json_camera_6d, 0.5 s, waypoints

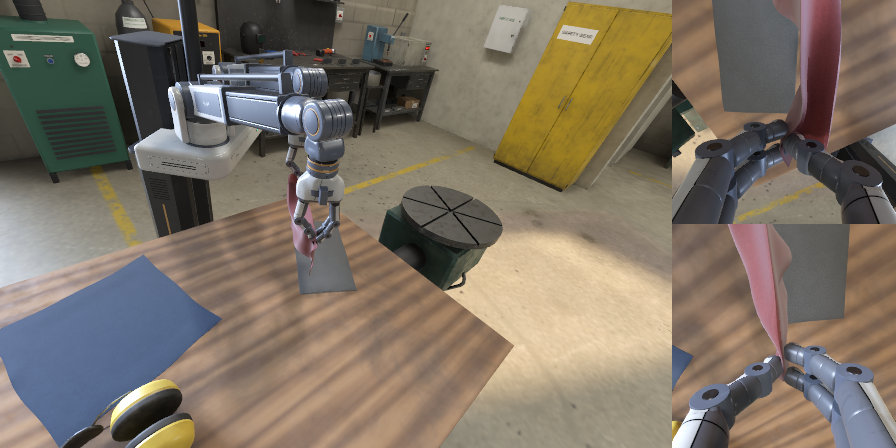R -43 18 661, -12 79 60, 98 -1 20, 0, tips 0 -8 147, 12 7 148, -12 7 148. L -91 -137 862, -13 79 60, -98 0 -20, 0, tips 0 8 145, 12 -5 146, -12 -4 147. Camera 609, 14 -79 -60
{"right": {"position": [-0.043, 0.018, 0.661], "rotation": [-0.163, -0.610, 0.776, 0.979, -0.005, 0.202], "gripper": 0.000, "thumb": [0.000, -0.008, 0.147], "index": [0.012, 0.007, 0.148], "middle": [-0.012, 0.007, 0.148]}, "left": {"position": [-0.091, -0.137, 0.862], "rotation": [0.159, 0.611, -0.776, -0.979, -0.004, -0.203], "gripper": 0.000, "thumb": [0.000, 0.008, 0.145], "index": [0.012, -0.005, 0.146], "middle": [-0.012, -0.004, 0.147]}}

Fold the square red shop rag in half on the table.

{"right": {"position": [-0.043, 0.019, 0.661], "rotation": [-0.163, -0.609, 0.776, 0.979, -0.005, 0.202], "gripper": 0.000, "thumb": [0.000, 0.022, 0.128], "index": [0.012, -0.017, 0.135], "middle": [-0.012, -0.018, 0.134]}, "left": {"position": [-0.092, -0.137, 0.864], "rotation": [0.157, 0.612, -0.775, -0.979, -0.005, -0.202], "gripper": 0.000, "thumb": [0.000, -0.018, 0.128], "index": [0.012, 0.015, 0.135], "middle": [-0.012, 0.017, 0.135]}}
